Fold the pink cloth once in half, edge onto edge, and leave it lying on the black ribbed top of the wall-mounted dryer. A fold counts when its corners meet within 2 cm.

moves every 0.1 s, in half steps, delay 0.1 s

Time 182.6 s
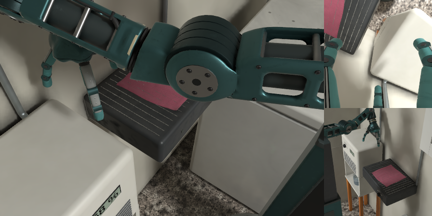C549 R463610365500600500442500418148t500416653i573542653m427542653e515563331

hold
R506510515506496504500t500506500i495497500m505497500
R517528539513492512500t500512500i490494500m510494500
R533540552519490516500t500511500i490494500m510494500
R551540555520494518500t500509500i491495500m509495500
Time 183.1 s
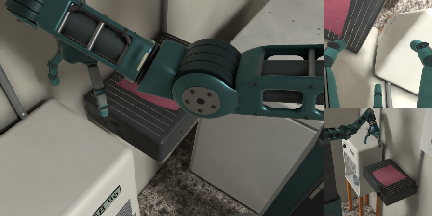C549 R465614370494600506445502416134t500425653i565538653m435538653e518572332

R571538556519500521500t500506500i491495500m509495500
R584534551517508521500t500505500i491495500m509495500
R588532546512514521500t500505500i491495500m509495500
R587530544508518521500t500507500i491495500m509495500
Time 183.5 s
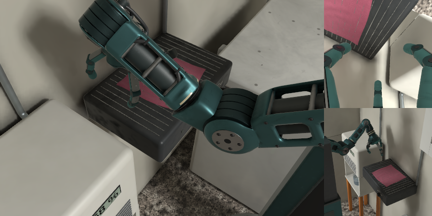C549 R480622382479596520443505418112t500433653i555531653m445532653e532598333

R589530543504522522500t500508500i491495500m509495500
R587530544502526523500t500508500i490494500m510494500
R585528544500528522500t500508500i490494500m510494500
R584528545497528520500t500508500i490494500m510494500
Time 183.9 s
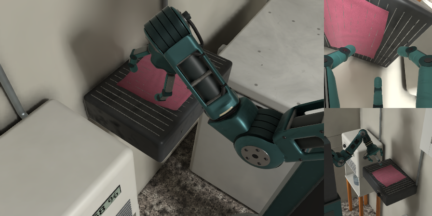C549 R500628392467591527429496429089t500442653i544525653m456525653e549613335

R584530547495528521500t500508500i490494500m510494500
R583532550495528519500t500509500i489494500m511494500
R581530548495526515500t500512500i494497500m506497500
R570524542497520510500t500512500i495497500m505497500
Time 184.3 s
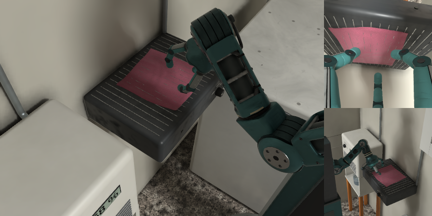C549 R518635403460586532418482446063t500453653i532518653m468518653e563620337

R551518532500512506500t500513500i496498500m504498500
R525510516501506502500t500504499i492496498m508496498
Rt500514495i479488491m521488491
Rt500503499i497498499m503498499
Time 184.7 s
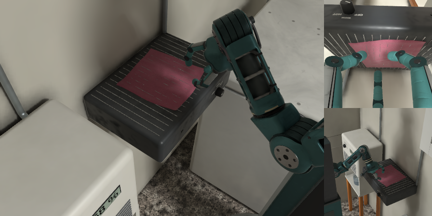C549 R527638409459584534415478453045t500465652i525514652m475514652e570622338

R499500498t500501501i506503502m494503502
R495504504
R479522523497500497500
R466536539495502493500
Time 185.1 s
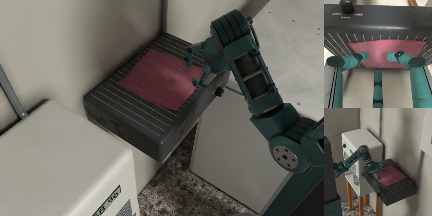C549 R526639409460585534414478453044t500468652i526515652m474515652e570622338

R466538534
R474532521
R486524508
R497516499
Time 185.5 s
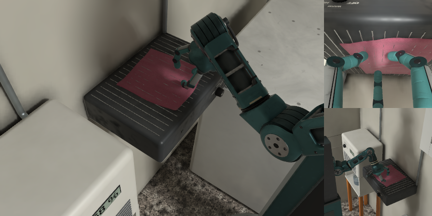C549 R519647416462587533413480454046t500468653i527515652m473516652e566619342

R514508491
R526504484
R536502476
R540502470i502501501
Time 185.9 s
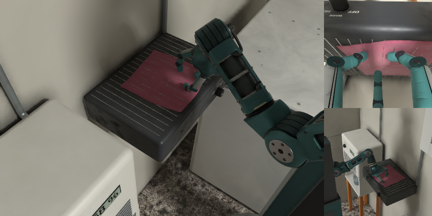C549 R523648413462586533414480454045t500468653i525515652m473516652e568620340

R537502473
R527502481i503502501
R514502491
Ri504502501
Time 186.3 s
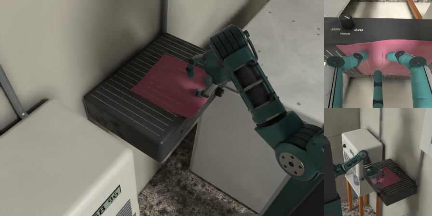C549 R530648409462586533414479454045t500468653i525515652m473516652e573624335

R500502500
hold
R500498500i504503502
R500486500
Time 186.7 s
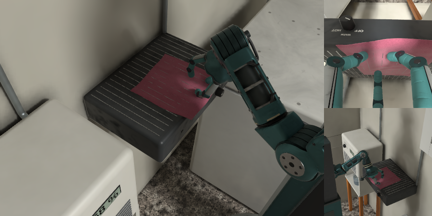C549 R530648408462586533413479454045t500468653i526515652m473516652e573624335

R504476499501500502500i504503501
R514480486504498509500i500500499
R528492468506498517500i498499499
R545506449508500521500
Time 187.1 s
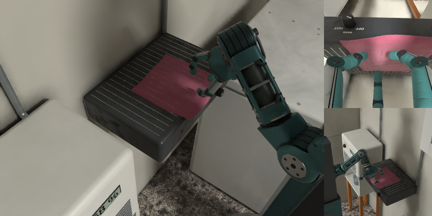C549 R532645406458584534415476453048t500468653i529517653m473516652e574625334

R552520440509500522500
R533540453510500520500
R512552474508500514500
R490544497506500510500
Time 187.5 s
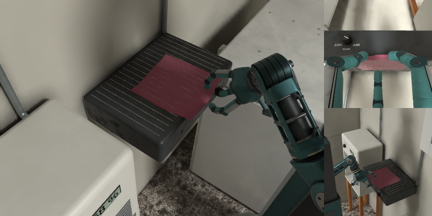C549 R540651396446574539419467451047t500468653i528516653m473516652e588631317

R479526512505500509500t500502500i498499500m502499500
R480508514504500505500t500506499i493496498m507496498
R487496511503500503500t500503500i498499500m502499500
R495492504t500505498i494496498m506497498
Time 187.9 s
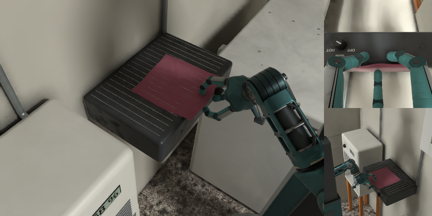C549 R536655398442570542421464450039t500472652i524514652m477514652e591631313

R500492500t500513495i485491493m515491493
R501492497t500504501i497498501m502499501
R502494499t500502500i497498499m503498499
R502496499t500511496i487492494m513492494
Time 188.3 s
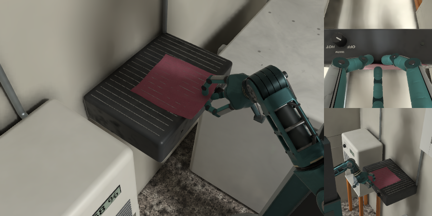C549 R536653398442569542421464450022t500479651i516509650m484509650e590631314

R504494499t500525486i470483479m530483479
R503494497t500526484i470482476m530482476
R503496497t500518489i476486481m524486481
R502496499
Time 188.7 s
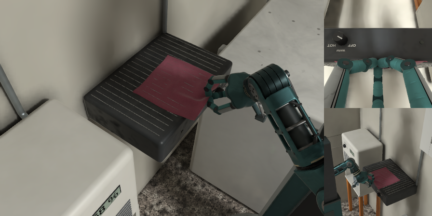C549 R536652398442569542421464450000t500491645i506504645m493504645e590631314

R502494499
R502494499t500518489i476486480m525486480
R502496499
Rt500519488i475486479m526485479
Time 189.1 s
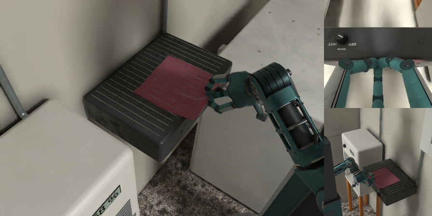C549 R537651397442569542421464450000t500492646i506504646m493504646e590631314

hold
hold
Ri474485478
Rm527485478
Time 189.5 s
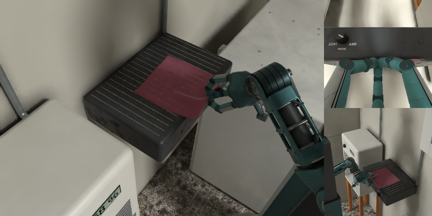C549 R537651397442569542421464450000t500492647i506504647m493504647e590631314

Rt500520487
Ri474485477m527484477
hold
hold
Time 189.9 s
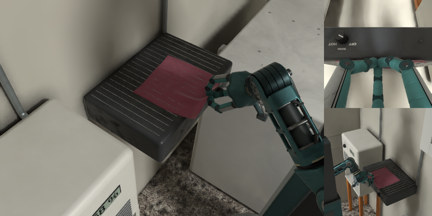C549 R537651397442569542421464450000t500492647i506504647m493504647e590631314

hold
R494486502493498492500
R490474506487496483500
R483470513485494478500
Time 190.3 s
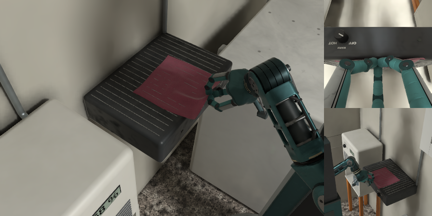C549 R536649397444573539420466450000t500492647i506504647m493504647e589631316

R478476515484494476500
R472482517486496480500
R470488518489496483500
R464492522490496485500
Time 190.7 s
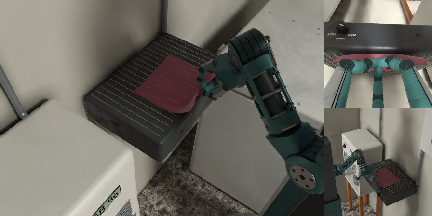C549 R531645401455585529417473450000t500492647i506504647m493504647e578627329

R455494528491496486500
R443498535494498490500
R434500540495498493500
R431500544
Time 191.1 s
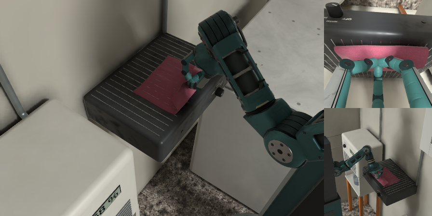C549 R521644407463590522416478450000t500492647i506504647m493504647e567620340

R433500543
R432506541i473485476
R436512540
R449516530
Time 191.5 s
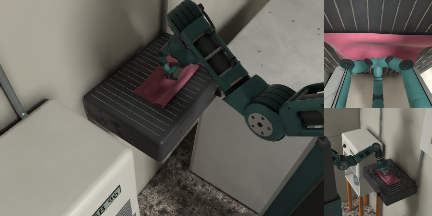C549 R506645417464591522416479450000t500492647i506504647m493504647e556610349

R467516519
R486510508
R498502501
hold
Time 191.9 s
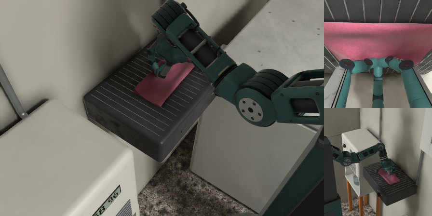C549 R499648420464591522416478450000t500492647i506503647m493504647e551604352

hold
hold
hold
hold
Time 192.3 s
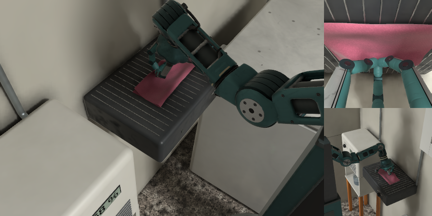C549 R499648420463590522416478450000t500492647i506504647m493504647e551604352

hold
Rt500521486
hold
hold
hold
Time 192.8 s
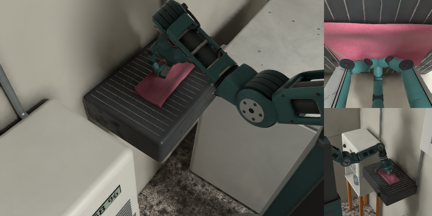C549 R500648420463590522416478450000t500492647i506504647m493504647e551604352

hold
hold
hold
hold
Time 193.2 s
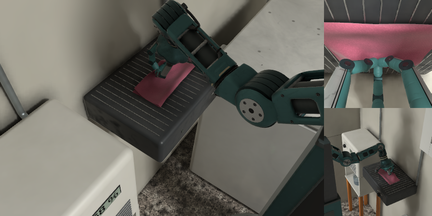C549 R499648420463590522416478450000t500492647i506504647m493504647e551604352

hold
hold
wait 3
R498498501t500519487i475485478m526485478
Rt500511494i485491489m516491489
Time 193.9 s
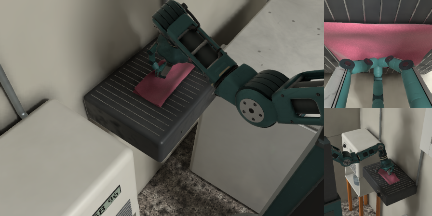C549 R499648420463590522416478450000t500492647i506504647m493504647e551604352

R499498503t500497502i501500501m500500501
R499496503t500490505i509505505m491505505
R495492504t500489505i511506505m490506505
R493486505t500490503i511507504m489506504
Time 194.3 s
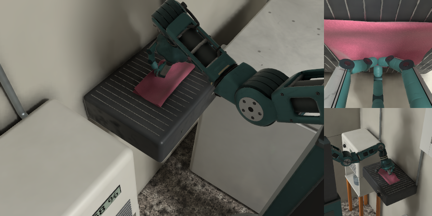C549 R499647421463590522416478450004t500488650i508505649m491505649e551603353

R493474505
R494462502t500499500i502501500m498501500
R503446497504500505500t500495500i505503500m495503500
R514434491509500512500t500498500i501501500m499501500
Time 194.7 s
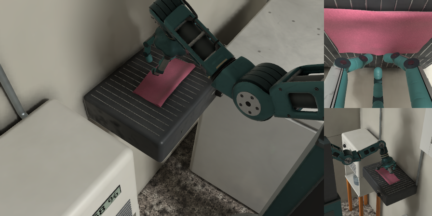C549 R498642422464590522416478450026t500479653i519511653m481511653e549601354

R531438480511500517500t500493500i506503500m494503500
R541446472511500517500t500490500i509505500m491505500
R528468479506500510500t500485500i513508500m487508500
R508490493501500504500t500485500i514508500m486508500
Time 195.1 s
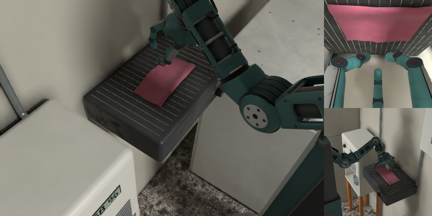C549 R503629418454584529419473448039t500472653i524514653m476514653e555608350

hold
R497502503
hold
hold
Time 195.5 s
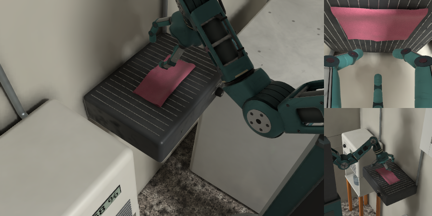C549 R504627417453583529419472448069t500457653i537521653m463521653e555609350

R504498499
hold
hold
hold
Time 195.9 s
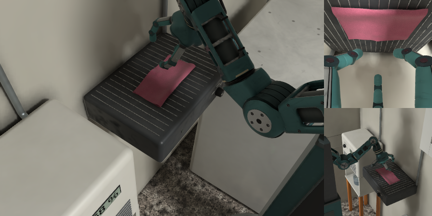C549 R504627417453583529419472448070t500457653i538522653m462522653e556609350

R500500500
hold
hold
hold
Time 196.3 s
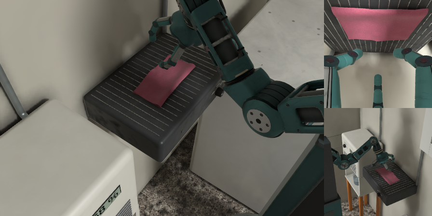C549 R504627417453583529419472448070t500457653i538522653m462522653e556609350

hold
hold
hold
hold
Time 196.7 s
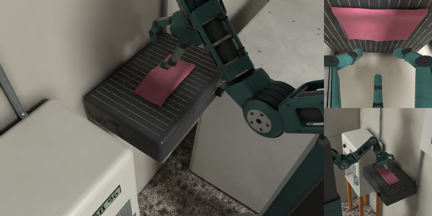C549 R504627417453583529419472448070t500457653i538522653m462522653e556609350

hold
hold
hold
hold
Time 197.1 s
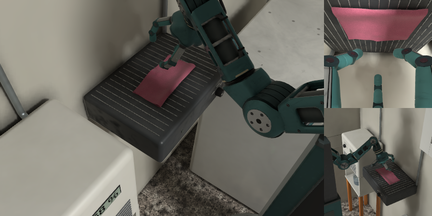C549 R504627417453583529419472448070t500457653i538522653m462522653e556609350

done
